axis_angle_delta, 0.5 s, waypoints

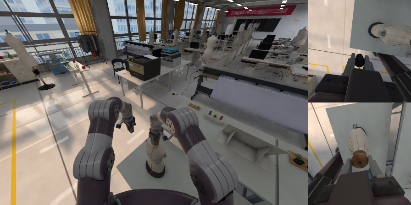R 453 1 494, 0 0 -100, 78 -63 0, 50. L 522 197 520, 0 0 -100, -67 -75 0, 28. Base. Camera 30 3 1176, 79 2 -62, 3 -100 0

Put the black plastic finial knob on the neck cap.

right position: 0.2 0.1 -0.5; gripper: 4.1
left position: 0.0 0.0 0.0; gripper: 1.9
base: 0.0 0.0 0.0
